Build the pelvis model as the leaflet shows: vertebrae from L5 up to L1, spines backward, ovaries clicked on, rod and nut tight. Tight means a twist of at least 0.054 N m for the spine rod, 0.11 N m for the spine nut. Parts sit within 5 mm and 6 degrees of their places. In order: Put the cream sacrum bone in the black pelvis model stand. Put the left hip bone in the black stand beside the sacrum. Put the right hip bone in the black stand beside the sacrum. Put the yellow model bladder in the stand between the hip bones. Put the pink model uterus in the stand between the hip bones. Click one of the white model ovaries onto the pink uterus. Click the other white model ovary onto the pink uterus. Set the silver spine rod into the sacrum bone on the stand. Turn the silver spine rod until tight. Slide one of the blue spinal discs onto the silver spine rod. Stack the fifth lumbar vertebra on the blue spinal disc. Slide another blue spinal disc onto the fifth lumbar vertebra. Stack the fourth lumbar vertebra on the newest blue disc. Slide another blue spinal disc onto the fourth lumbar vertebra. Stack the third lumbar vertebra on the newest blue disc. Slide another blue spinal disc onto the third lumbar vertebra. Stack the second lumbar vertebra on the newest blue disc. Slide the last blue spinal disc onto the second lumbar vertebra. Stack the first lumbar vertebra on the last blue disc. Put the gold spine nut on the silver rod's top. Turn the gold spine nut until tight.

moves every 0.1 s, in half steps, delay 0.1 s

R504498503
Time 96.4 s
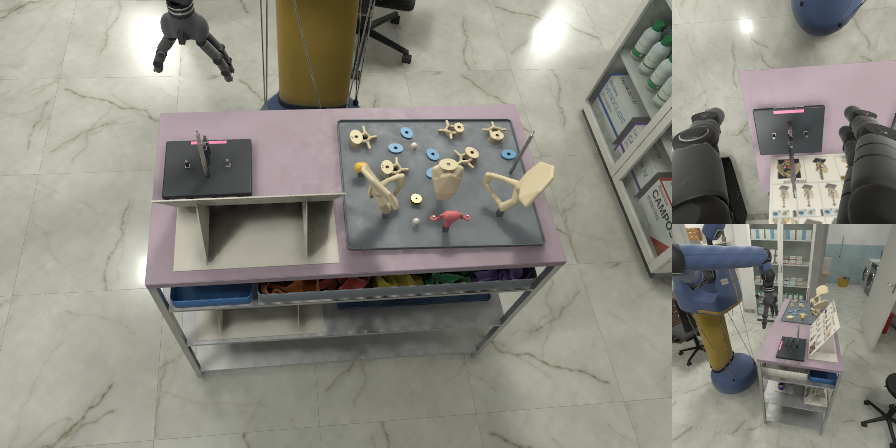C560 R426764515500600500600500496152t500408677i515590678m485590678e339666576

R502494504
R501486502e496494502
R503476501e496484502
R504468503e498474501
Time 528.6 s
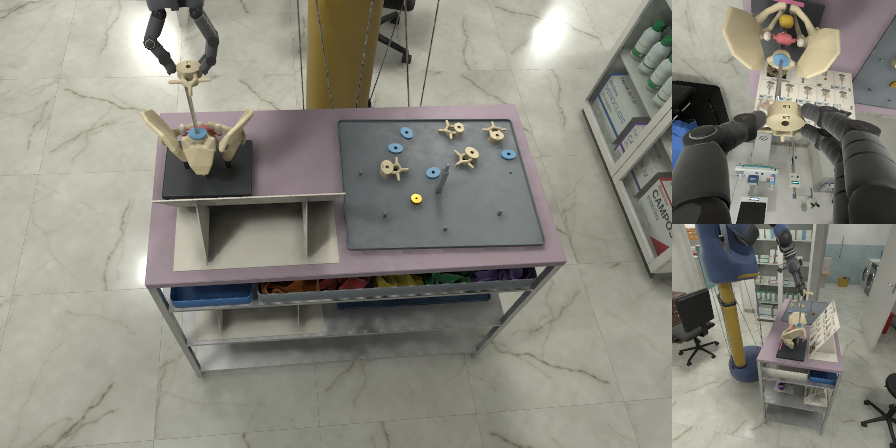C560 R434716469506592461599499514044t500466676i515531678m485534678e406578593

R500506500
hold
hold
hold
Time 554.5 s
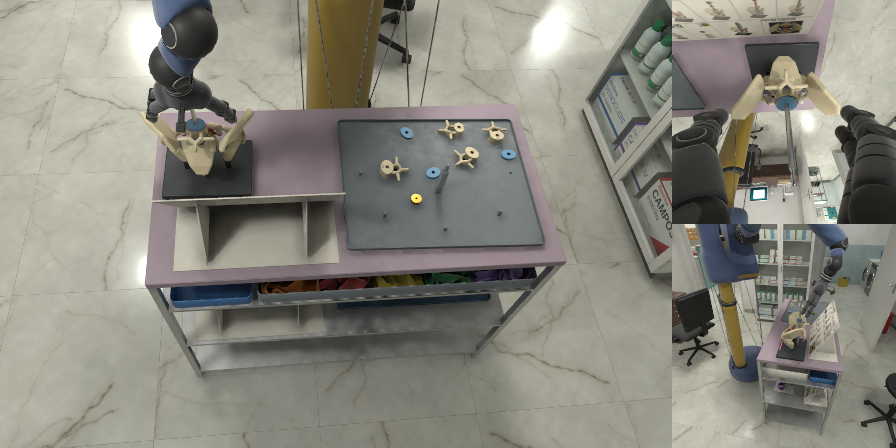C560 R436741456494592539400493502143t500416678i515582679m485582679e425592510

R540494470493524504500t500507499i500490499m500489499
R560500464491528505500t500506500i500489500m500488500
R575508462489532506500t500506500i500488500m500488500
R583514472488534504500t500507500i500488500m500487500
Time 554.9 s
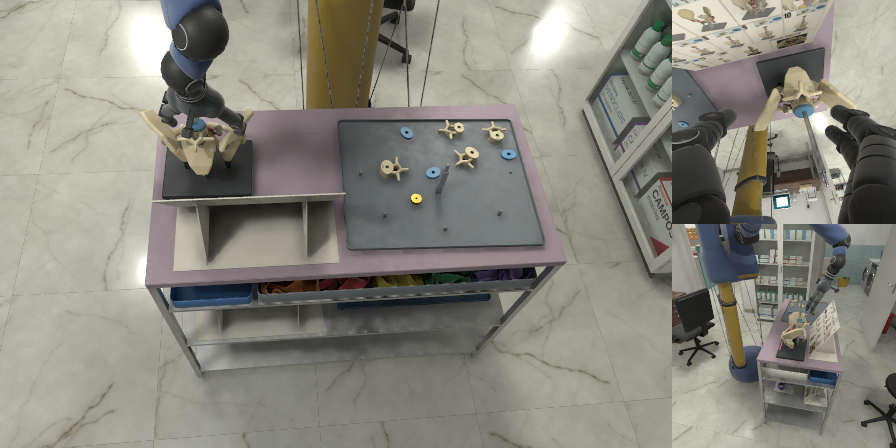C560 R449741448498594533403490524118t500426677i515568678m485566678e423597508

R586518486490534503500t500507500i500488500m500488500
R589522501490534503500t500508499i500488500m500488500
R592528510491534500500t500508499i500488500m500488500
R594534516493534499500t500509500i500488500m500488500
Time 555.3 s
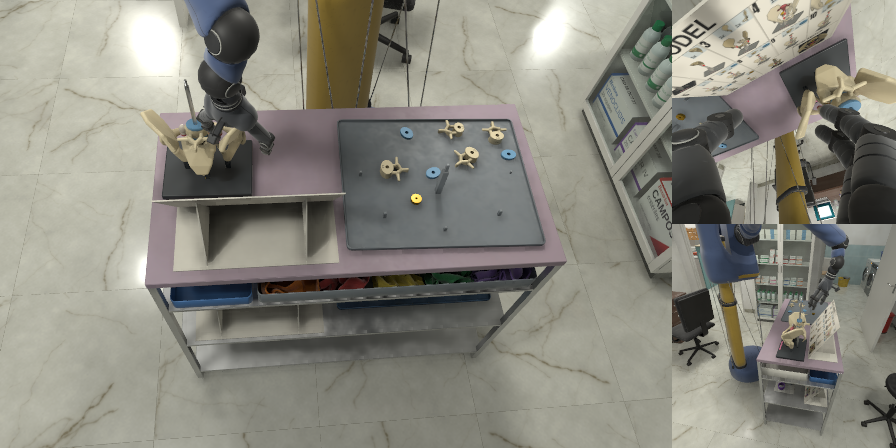C560 R468747446504596527413490548094t500436676i515553678m485552678e419606507

R595542522493534499500t500509500i500488500m500488500
R595544526492532498500t500510500i500489500m500495500
R593542530494532497500t500510500i500495500m500495500
R591542535495532496500t500511500i500496500m500496500
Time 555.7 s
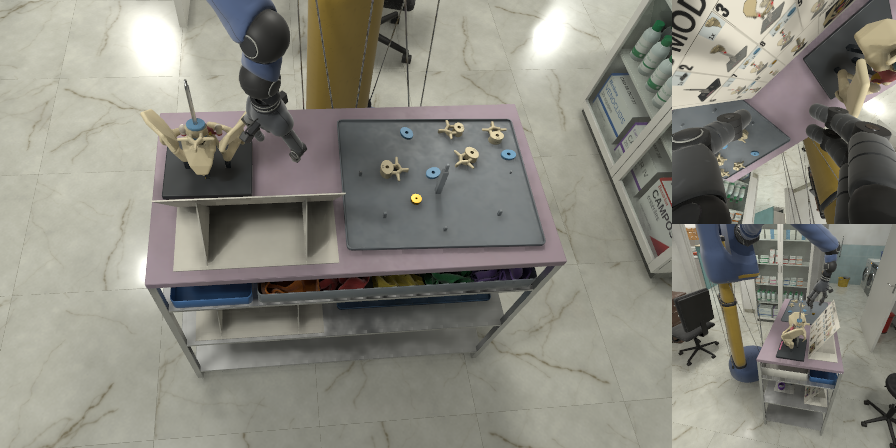C560 R486756450509597521425493566073t500446676i515541678m485542678e418613505

R590544541495530496500t500512500
R586546543495528496500t500501500i500497500m500498500
R588550542495528496500t500503499i500495499m500495499
R587552540496530493500t500501500i500499500m500499500
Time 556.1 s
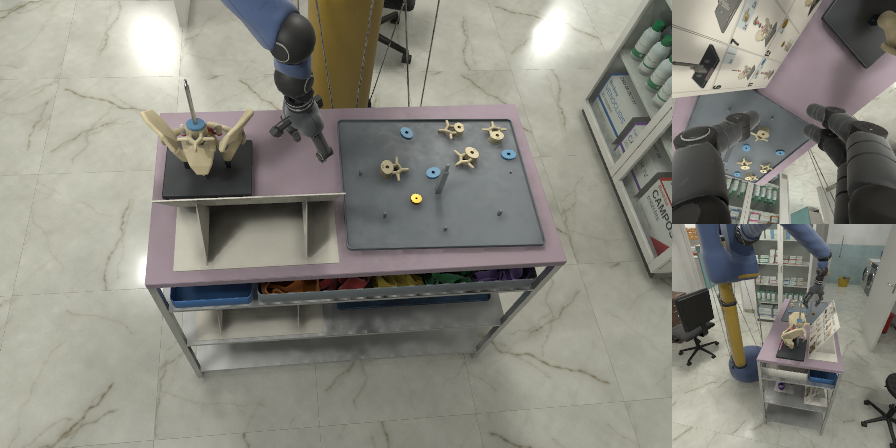C560 R505766458515598516442496581061t500455677i515538678m485539678e417622502

R581554541498528492500t500506500i500498500m500498500
R582556545499528494500t500503500i500502500m500502500
R585556545499528494500i500499500m500499500
R582556545498528492500t500501500i500502500m500502500
